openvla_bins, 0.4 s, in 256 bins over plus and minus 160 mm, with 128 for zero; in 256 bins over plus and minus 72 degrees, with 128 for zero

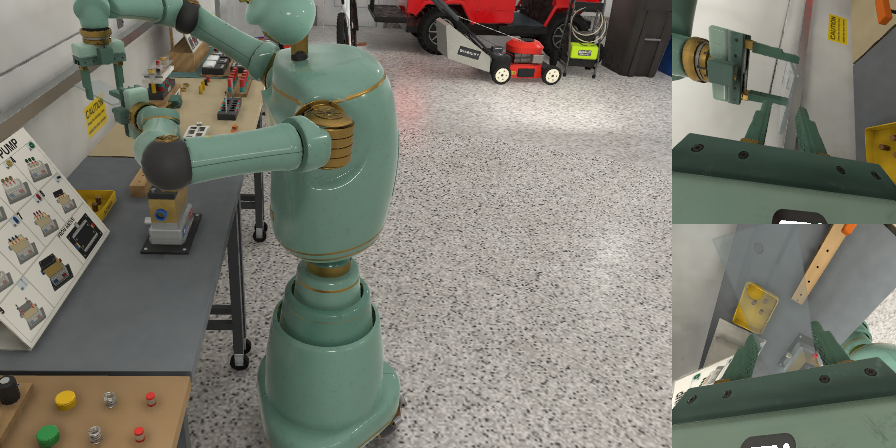R -572 -327 1412, -4 87 49, 71 -31 63, 67. L -518 -288 1345, -70 -37 61, -4 87 49, 33. Base. Camera 1567, 4 -87 -49

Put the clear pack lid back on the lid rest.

128 128 128 128 128 128 143 145 137 114 128 128 128 76 128 128 128
